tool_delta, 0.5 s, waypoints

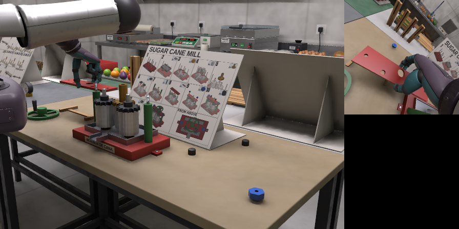R -305 252 1279, 0 100 1, 67 -1 74, 53, tips 14 12 124, 24 80 125, 6 80 125, -10 42 56, -22 41 51. Base. Camera 391, 0 28 96, 100 -1 0

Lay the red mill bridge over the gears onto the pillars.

R319454399501500500485t503533493i499482497m500485496r500500500l501499501 B500500500
